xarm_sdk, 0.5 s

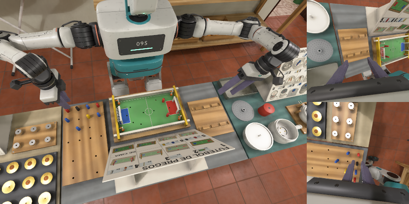R 282 -368 81, 0 1 -100, -100 0 0, 25. L 390 363 139, 0 -34 -94, 0 -94 34, 76. Base. Camera 672 -116 747, -43 18 -89, 23 97 8
right.set_servo_cartesian([282.3, -368.5, 81.2, 179.9, 0.6, -90.2])
right.set_gripper_position(165)
left.set_servo_cartesian([390.4, 363.3, 138.7, 160.2, -0.2, 0.2])
left.set_gripper_position(507)
base.move(0.0, 0.0, 0.0)

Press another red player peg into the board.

right.set_servo_cartesian([281.1, -390.7, 23.2, 179.9, -0.2, -90.3])
left.set_servo_cartesian([390.4, 363.3, 138.7, 160.3, -0.2, 0.2])
